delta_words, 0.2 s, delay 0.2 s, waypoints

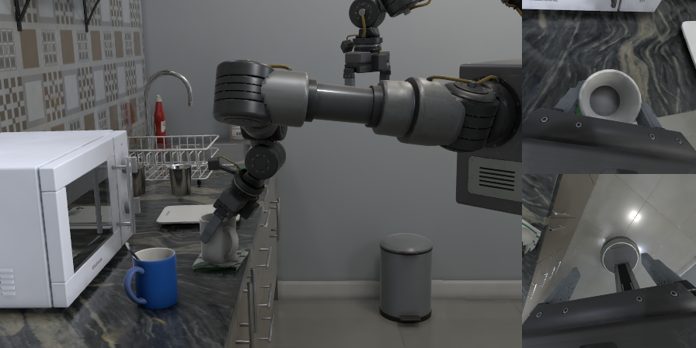R 249 161 1545, 0 100 0, 76 0 65, 110. L -115 411 1360, -56 80 23, 38 0 92, 79. Camera 482, -1 21 98, 100 3 0

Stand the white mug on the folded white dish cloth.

R right 0 L down 4 tipaway 0 close 10
